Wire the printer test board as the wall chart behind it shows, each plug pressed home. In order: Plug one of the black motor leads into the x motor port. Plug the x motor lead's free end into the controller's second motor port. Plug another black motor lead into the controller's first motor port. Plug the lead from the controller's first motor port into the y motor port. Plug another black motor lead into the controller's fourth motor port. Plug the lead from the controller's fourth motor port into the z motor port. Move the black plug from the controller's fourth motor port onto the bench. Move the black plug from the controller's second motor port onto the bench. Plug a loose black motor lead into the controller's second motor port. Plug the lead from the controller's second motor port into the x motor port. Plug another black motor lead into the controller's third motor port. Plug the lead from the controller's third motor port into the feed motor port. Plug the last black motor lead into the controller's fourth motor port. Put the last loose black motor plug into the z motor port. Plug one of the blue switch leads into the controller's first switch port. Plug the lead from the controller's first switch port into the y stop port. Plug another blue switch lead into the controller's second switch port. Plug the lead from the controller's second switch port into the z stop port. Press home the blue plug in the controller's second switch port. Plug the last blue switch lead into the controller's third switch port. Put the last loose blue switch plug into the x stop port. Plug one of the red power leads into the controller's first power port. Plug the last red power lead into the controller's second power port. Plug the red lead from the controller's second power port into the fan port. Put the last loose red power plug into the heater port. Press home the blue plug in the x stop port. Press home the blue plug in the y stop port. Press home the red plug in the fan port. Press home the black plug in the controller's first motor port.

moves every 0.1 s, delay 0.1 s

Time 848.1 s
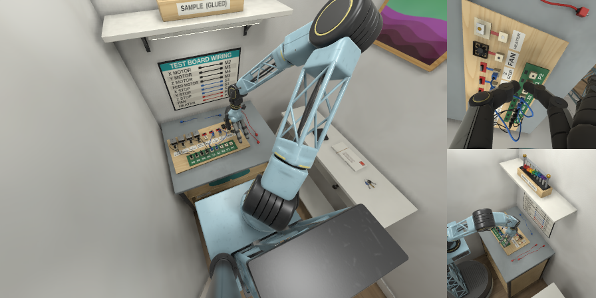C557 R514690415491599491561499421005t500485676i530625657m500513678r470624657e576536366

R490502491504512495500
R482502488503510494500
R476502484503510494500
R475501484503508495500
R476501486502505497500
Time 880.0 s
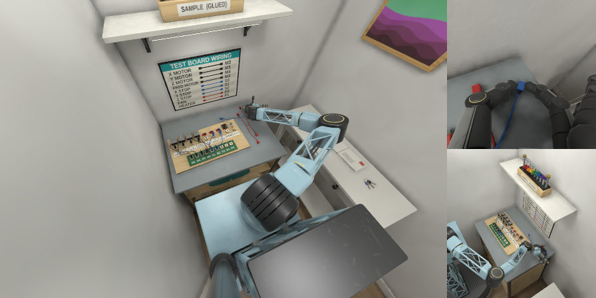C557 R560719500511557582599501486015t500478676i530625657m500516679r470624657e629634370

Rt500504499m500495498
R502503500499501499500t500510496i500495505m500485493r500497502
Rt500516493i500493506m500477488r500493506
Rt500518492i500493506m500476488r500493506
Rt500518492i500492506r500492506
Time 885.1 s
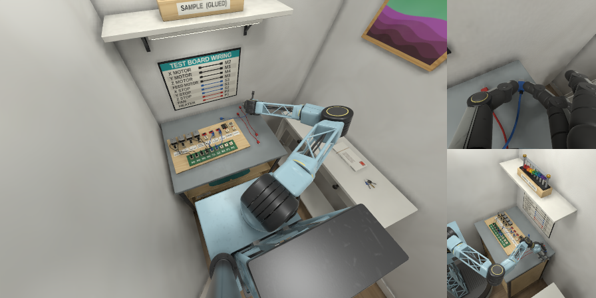C557 R559710498515561578598500481007t500482675i530594676m500513678r470594676e628625372

R510514504504497499500t500507497m500489495
R509515504504497500500e506520492
R505513502t500506498m500490496
R502511500t500507497m500489495
R499506500t500506498m500490496
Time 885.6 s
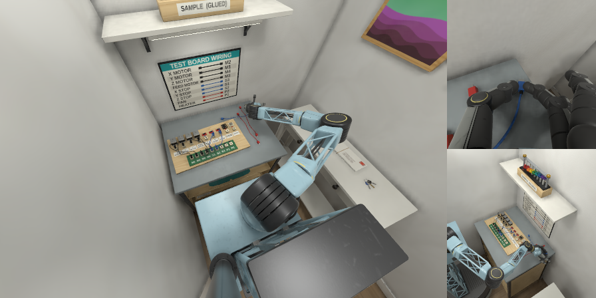C557 R562717500512557582599500485007t500483675i530594676m500512678r470594676e630632369

R498505500t500505498m500492497
Rt500501499m500497499
Rt500499500m500501500
R501501500
R501502500t500499500m500501500
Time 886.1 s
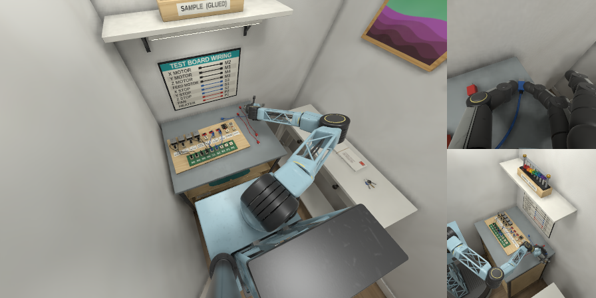C557 R562719500512557582599500485009t500481675i530594676m500514678r470594676e630634369

Rm500501500
Rt500498500i500502499m500503500r500502499
R500501501500500499500i500531481m500499500r500531481
Rm500495500
Rm500495500
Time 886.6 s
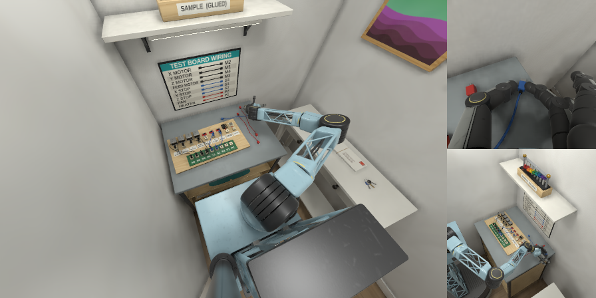C557 R562719500513556582599500485011t500480675i530618663m500514678r470618663e630634369

R500501500m500499499
Rt500506498i500499501m500491495r500499501
Rt500512496i500494505m500482491r500494505
Rt500516494i500493506m500477489r500493506
Ri500492506r500492506
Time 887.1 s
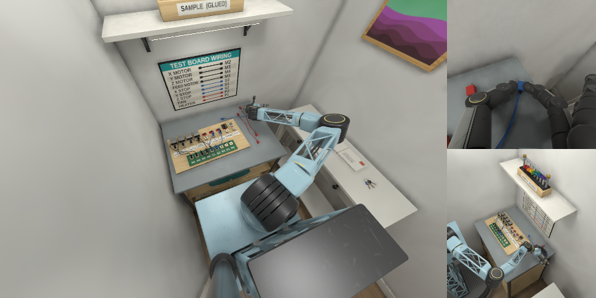C557 R562719500512556582599500485007t500481675i530620661m500512677r470620661e630634369

Rt500515494i500492506r500492506
R500498499i500492506m500478489r500492506
R500495499i500492505r500492505
R500489498t500512495i500492505m500481491r500492505
R498485498t500507497i500493504m500488495r500493504
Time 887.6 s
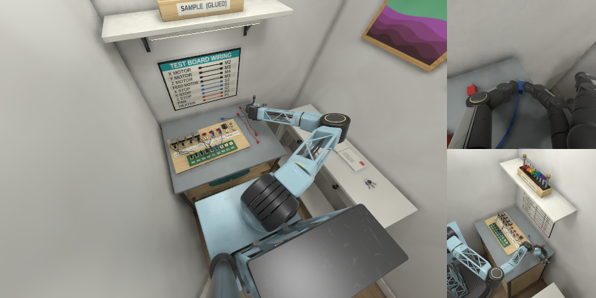C557 R562718500513556582599500485007t500482675i530608670m500512677r470608670e630633369

R494481496497503501500t500505498i500492504m500491497r500492504e498485503
R491481495495505501500
R492486497496504501500t500507498i500495502m500489496r500495503
Rt500508497i500495502m500486494r500495502
R500499500499501500500t500507498i500495502m500488495
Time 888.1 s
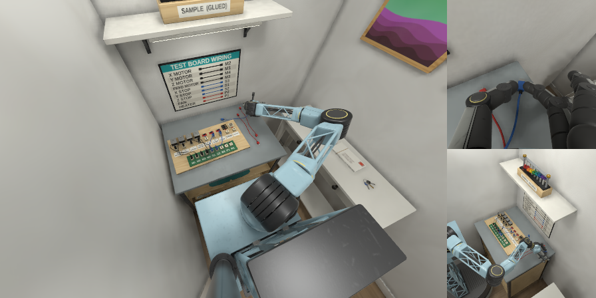C557 R560712498516560578598500480008t500482675i530598675m500512678r470599675e629628371

Rt500505498m500490496
Rr500499500
hold
R501501500500499500500
R503505501502494500500
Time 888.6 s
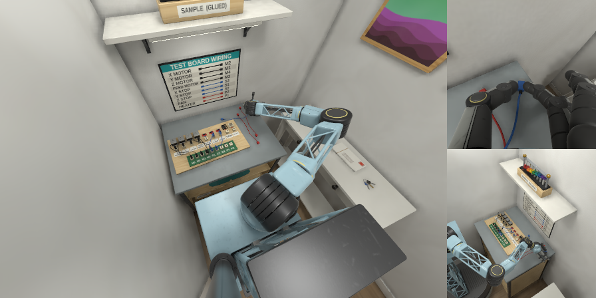C557 R560712498516561578598500480008t500481675i530594676m500512678r470594676e628627371

R506510503504489500500
R508516504504488500500t500507498m500489495
R507518504503490500500t500508497i500501500m500486494
R503517503502494500500t500510497m500484493
R501512501t500511495m500481491
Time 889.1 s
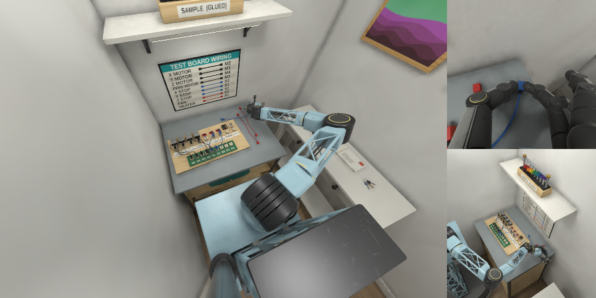C557 R562718500504557582600500496007t500482675i530595676m500512678r470594676e632631366

R500507500t500510496i500499500m500483492
R499504500t500505498m500490496
R500503500t500501500m500497499
Rt500499500i500501500m500501500
R501504500
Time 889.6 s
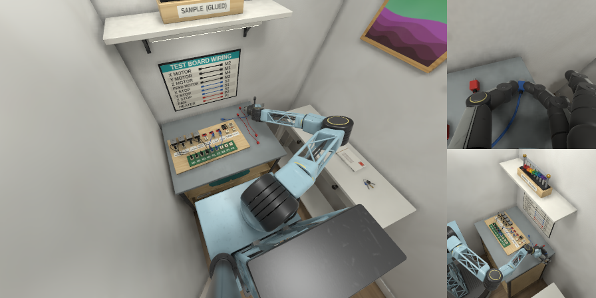C557 R562721500503556583600500496009t500482674i530594676m500514678r470594676e632634366

R500505500t500498500
R500505500m500500499
Rt500497501i500502499m500501500r500502499
Rt500496501m500502500
hold
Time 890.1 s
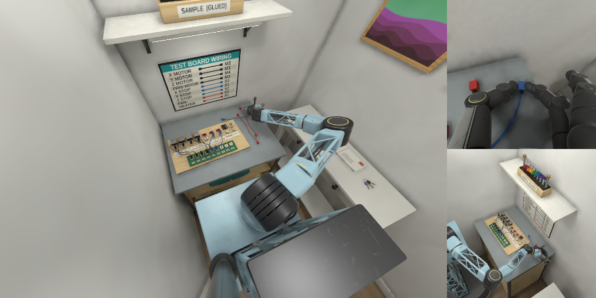C557 R562721500503555583600501496011t500481674i530596676m500515678r470595676e632635366

Rt500495502
hold
R499505500t500495502
R499505501499500500500t500495502
R499504501499500501500i500528481m500499500r500529482
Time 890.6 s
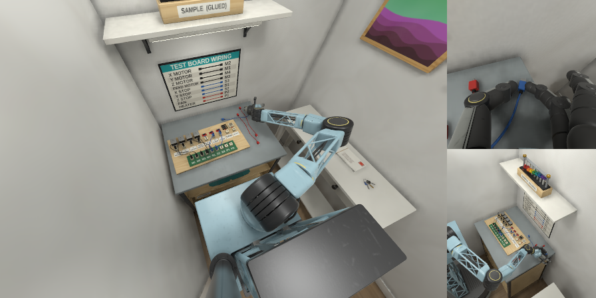C557 R562721500503555583600501496013t500481674i530597675m500517678r470596675e633635366

R499504502t500500502m500496500
R499504502500500501500t500501502i500521485
Rm500495500e500506499
R499504501t500500499i500501499m500495498r500501499
Rt500506497i500494505m500485493r500496503
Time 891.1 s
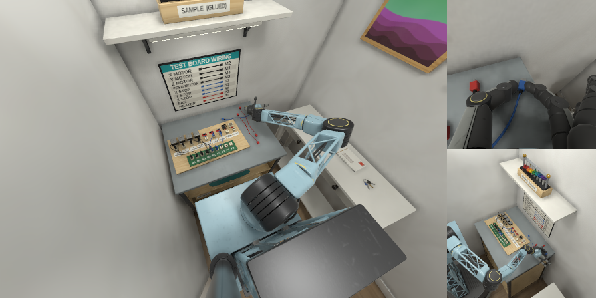C557 R562721500502555583600503496011t500481675i530624657m500515678r470624658e633636365

Rt500513494i500493506m500476488r500493506
R500503501499500500500t500514495i500492506m500476489r500492506
R500503500i500492506m500477489r500492506
R500501500i500492506r500492506
R500498500i500492505r500492505
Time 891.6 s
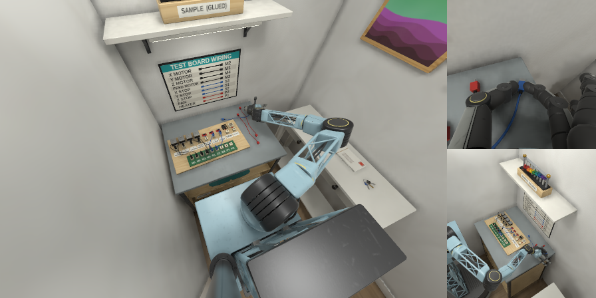C557 R562721500501556583600503497007t500482674i530613666m500513677r470613666e633636365

R499493499t500513495i500492505r500492505
R498486498t500511496i500492505m500480491r500492505
R497483497t500506498i500492505m500488495r500492505
R496484496t500504499i500492504m500491497r500492505e502490499
R496490497i500493503r500495503
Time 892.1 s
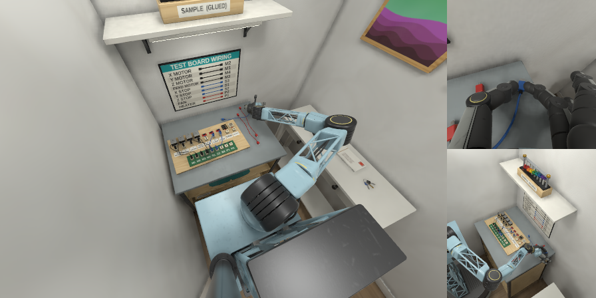C557 R561716499502556583600503496008t500482674i530602673m500513677r470602673e633632365

Ri500495502m500490496
Rt500506498i500497502m500489495
hold
hold
R496494498500502500500
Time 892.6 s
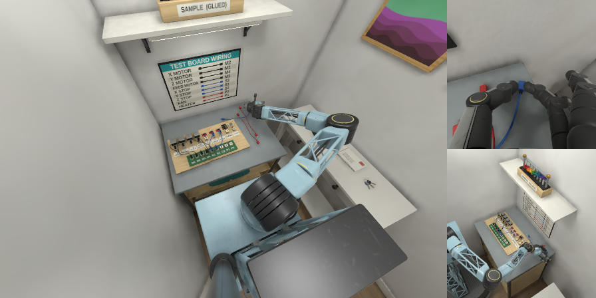C557 R560713499502556583600503496008t500482675i530595677m500513678r470598675e634630365

R492487497499505499500
R486478496498509499500t500507498m500488495r500500499
R483472495498512499500
R480468495498514498500t500508497i500500499m500485494r500499500e479483523
R478467494498514498500t500510496m500483492r500497501
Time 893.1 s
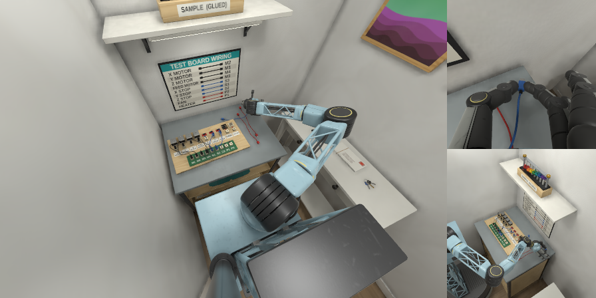C557 R554702496515558580598501481008t500482675i530594677m500513678r470598675e628623372

R477467495499512498500t500512495m500480491
R478466494501509498500t500513495m500478490
R478466494502507499500t500514494m500475488e482485515
R477467494502507499500
R477468493502507498500m500476488
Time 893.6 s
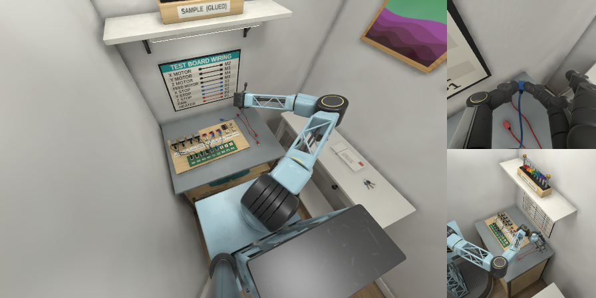C557 R543686493529556577594500465007t500483674i530595676m500513678r470595676e617615381

R476467492502506498500e479485515
R478465493502506499500
R480465494502507499500
R478466495502506498500e476484514
R476466495502505498500
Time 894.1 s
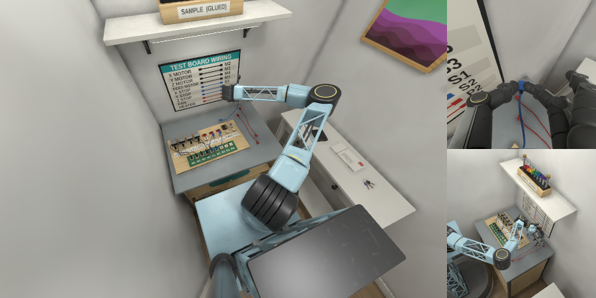C557 R533670490537553576590499456007t500483674i530595676m500513677r470595676e609609386

R478467495502505498500
R480465496502505499500t500512495i500499501m500479490
R484466497502505499500t500510496m500482492r500499501e480485508
R489465498502505499500t500508497m500484493
R497461497500504500500t500505499m500490496
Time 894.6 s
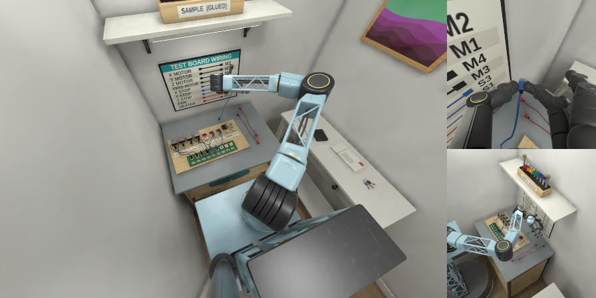C557 R523652488545550574586499449007t500483674i530594676m500513678r470595676e598599391

R503457495498503501500e499479495
R509462492496503502500t500506498m500488495
R512473491495503503500t500506498m500489496
R517482488495502504500t500508497i500501500m500487495r500501499
R524487483494502505500t500506498m500490496r500500499e522483481
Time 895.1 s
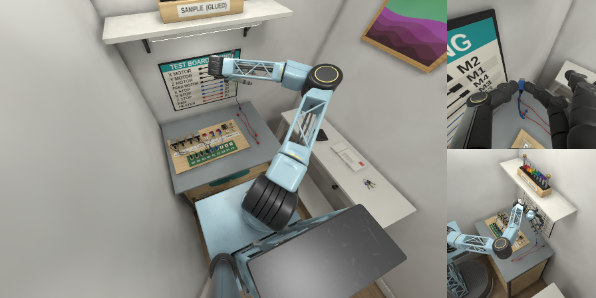C557 R526634484547555569583499445008t500482675i530594677m500513678r470594677e598590388

R531492478493502506500t500507497m500488495e527477474
R532494475493502506500t500508497m500485494r500501500
R530498471492502506500t500510496m500483492
R527498470491502507500t500512495m500480491
R525499468489502509500t500513495m500478490e530506477
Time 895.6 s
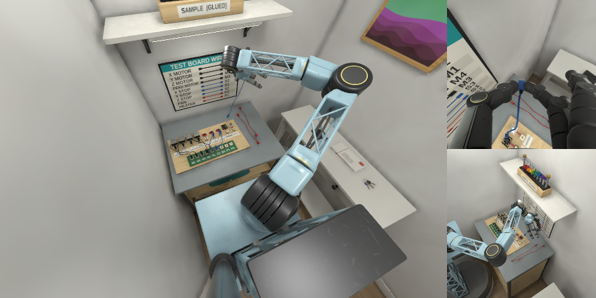C557 R541632471542567561581501442007t500482675i530595677m500513678r470595676e612583376

R523499467488502510500t500515494m500476488
R524500469488502510500e526493470
R524500469487502510500t500514494e524488467
R522499468487502511500
R521500469487502511500
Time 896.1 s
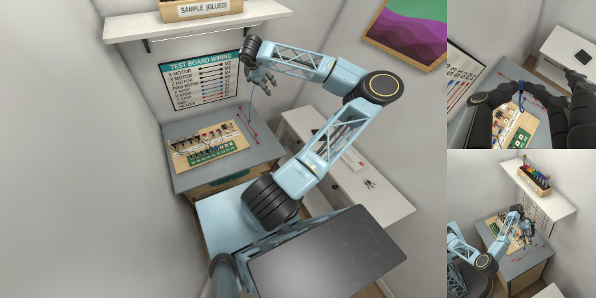C557 R554631453529586542579503439006t500483674i530595677m500513678r470595676e630581359

R520501468488502511500
R517500466488503511500e523514477
R515501464488503511500e520509476
R513503464488502510500e517495470
R511504463489502509500
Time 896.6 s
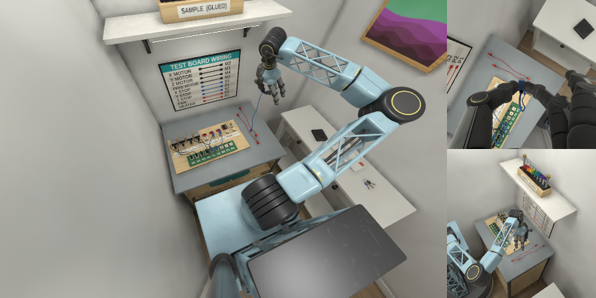C557 R562633434513596523576505435006t500483674i530595677m500513678r470595676e640585345

R508504463491502509500
R505506464492503508500
R502506463494503506500
R497506461495502504500
R495508461495502504500
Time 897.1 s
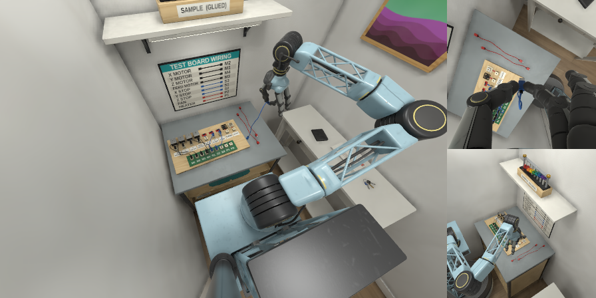C557 R564635415503599512572506431006t500483674i530595677m500513678r470595676e648587332

R492510464495502504500
R488510467496502504500e507508489
R483509468497502502500
R479510468498503501500
R477510469e500498499
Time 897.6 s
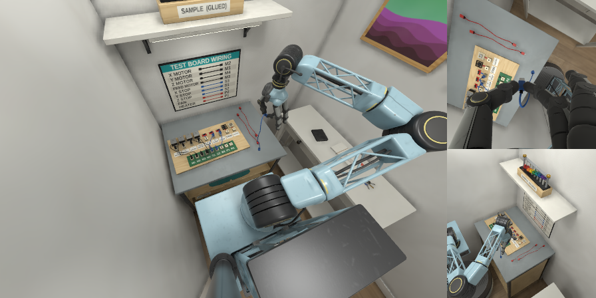C557 R557640397499600507569506428006t500483674i530595677m500513678r470595676e651589325

R475509469499502501500
R473509473499502500500
R472508477500502500500e493491511
R470507480500502500500
R471507481500502500500
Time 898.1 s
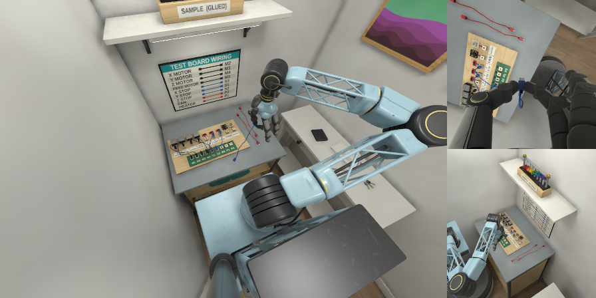C557 R545644384500600508566506425006t500483674i530595677m500513678r470595676e650586328

R472506482e488489518
R474505483500501500500
R481504488
R488503493
R494502496t500512495m500479490r500499500
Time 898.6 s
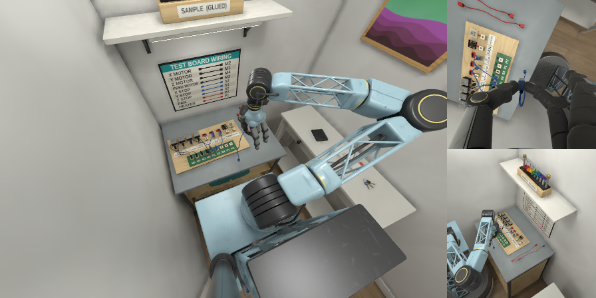C557 R532647376501600508564506423006t500483674i530595677m500513678r470595676e643578337

Rt500507497i500499500m500487494r500498500
Rt500505498m500490496r500499500
hold
Rr500501500
hold
